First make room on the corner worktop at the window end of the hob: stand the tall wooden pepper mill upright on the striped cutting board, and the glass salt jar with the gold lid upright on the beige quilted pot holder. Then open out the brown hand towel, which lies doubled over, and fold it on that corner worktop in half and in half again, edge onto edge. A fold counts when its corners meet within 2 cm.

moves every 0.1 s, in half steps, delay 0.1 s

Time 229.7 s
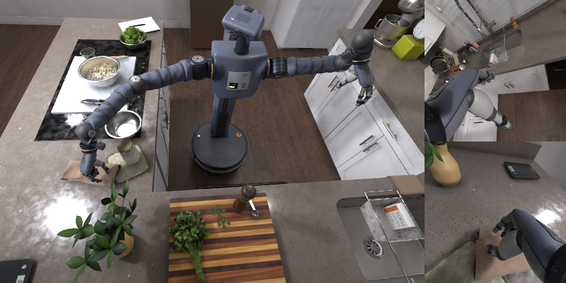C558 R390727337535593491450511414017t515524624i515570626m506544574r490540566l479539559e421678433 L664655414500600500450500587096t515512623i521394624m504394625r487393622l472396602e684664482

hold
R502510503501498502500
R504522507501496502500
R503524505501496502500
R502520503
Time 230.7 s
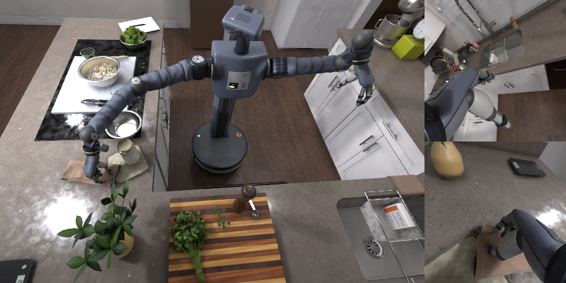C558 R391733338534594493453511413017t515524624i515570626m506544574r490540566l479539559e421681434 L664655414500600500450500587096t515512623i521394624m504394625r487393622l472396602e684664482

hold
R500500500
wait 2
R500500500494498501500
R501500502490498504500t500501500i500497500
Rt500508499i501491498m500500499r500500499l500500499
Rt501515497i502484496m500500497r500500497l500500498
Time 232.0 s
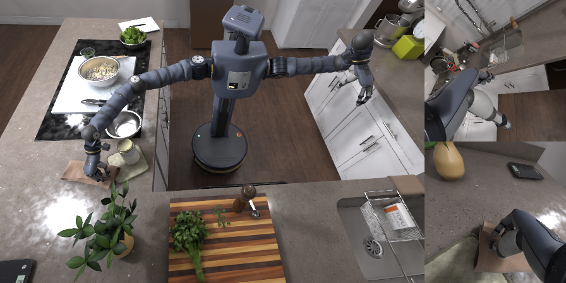C558 R391733338533594490453507412000t516537622i517554622m507544570r490540562l479539556e419681437 L664656414500600500450500587096t515512623i521394624m504394625r487393622l472396602e684664482

Rt501514495i502488495m500500497l500500498
R500500500t501515495i502486495m500500497r500501497l500501498
Ri501486494m500500497l500501498
Rt501515494i501485494m500500497r500501498
Rt501516494m500501498r500501498l500501499
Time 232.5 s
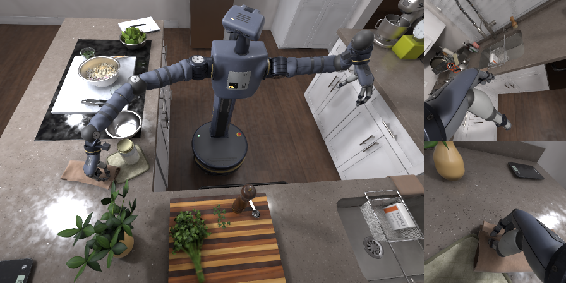C558 R391733338533594489453506412000t517538623i518554624m507544565r490541558l479540552e419681437 L664655414500600500450500587096t515512623i521394624m504394625r487393622l472396602e684664482

Rm500501498
Rt500517494r499501499
Ri500484493r499501499
hold
Rt500518493
hold
Ri500483493
R500498500
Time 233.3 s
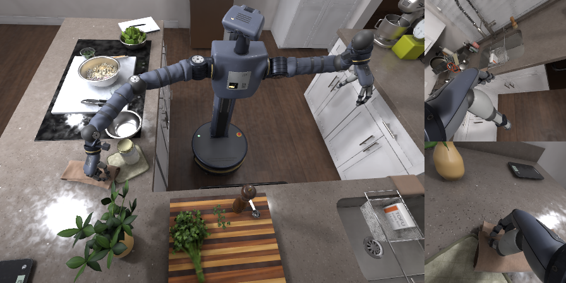C558 R391733338533594489453506412000t517538623i520553624m507545562r490543556l478541551e419681437 L664655414500600500450500587096t515512623i521394624m504394625r487393622l472396602e684664482

R499488494497506502500
R497480483495512503500t501519493
R495490477495514503500i494486493
R495504473494512501500t503518493
R496510482497508502500
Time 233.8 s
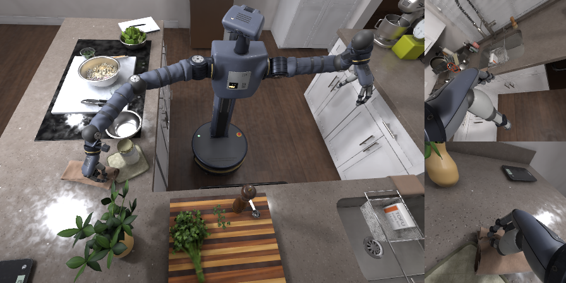C558 R390731335530594484446503416000t514540623i526550624m507545562r490543556l478541551e419680437 L664655414500600500450500587096t515512623i521394624m504394625r487393622l472396602e684664482

R496504493498504501500
hold
hold
R501500502i494486493
hold
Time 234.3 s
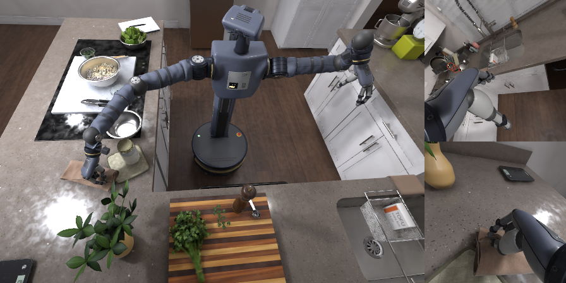C558 R389732333529594482444501417000t513541623i526550624m507545562r490543556l478541551e420681435 L664655414500600500450500587096t515512623i521394624m504394625r487393622l472396602e684664482

R499500498t504515495i494487494m500500501r500500501
R496500493499504503500t503506498i493495497m500499505r500499504l500500501
R495500491499506503500t503494501i493506500m500499506r500498508l501498506
R495498491497506502500t506490502i497510501m500498508r500499506l501498504
R492496491497508502500t507488502i497512501m500499507r500500503l500499503
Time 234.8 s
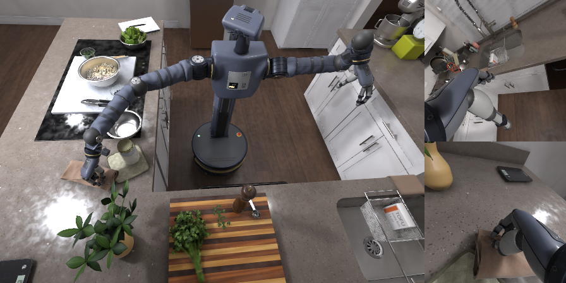C558 R388732331528594480442500419000t511537623i517555624m507544568r490541562l479540555e421681434 L664655414500600500450500587096t515512623i521394624m504394625r487393622l472396602e684664482

R492496491497510502500m500499504r500500502l500500502e504490495 Le500500500
R494494490497510502500t500494500i499506500m500500502r500500502
R495494489497508502500i500503500m499501501r500500502l500500502
R494494487498508504500t499498500i500502500
R493492488498508504500r500499501l501500501
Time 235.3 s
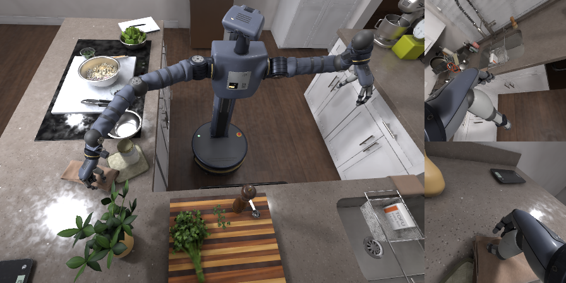C558 R386731329524594475436497424014t515526624i515567625m506543574r490541565l478539558e422679433 L664655414500600500450500587096t515512623i521394624m504394625r487393622l472396602e684664482

R495488491t500499500i500501500l501500501
R497482495498502501500
R497476499500504500500
R494470506500508500500
R491472512502510499500
